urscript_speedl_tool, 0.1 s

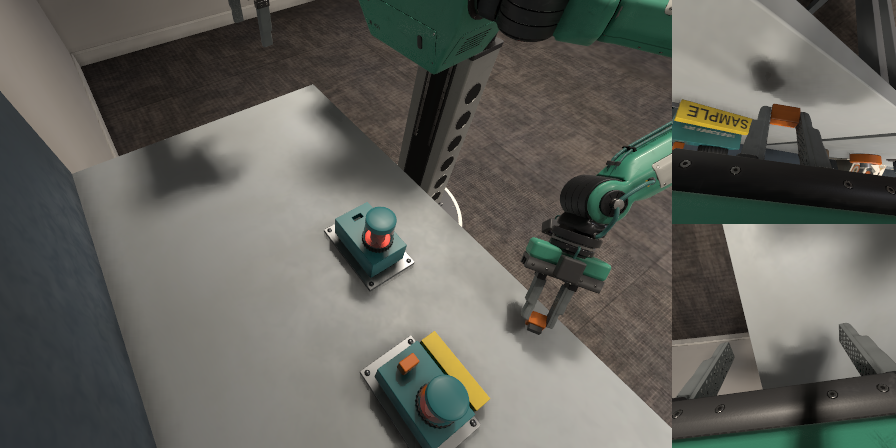R -170 361 747, 0 100 0, 60 0 -80, 110. L 347 577 220, -28 72 -63, 90 -3 -43, 27. Camera 621, 1 82 58, 100 -1 0

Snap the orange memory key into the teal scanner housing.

speedl(in_tool([0.000, 0.000, 0.000, 0.00, 0.00, 0.00]), a=5) # right
rq_move(0) # right
speedl(in_tool([-0.070, -0.050, -0.074, 0.01, 0.12, 0.38]), a=5) # left
rq_move(255) # left
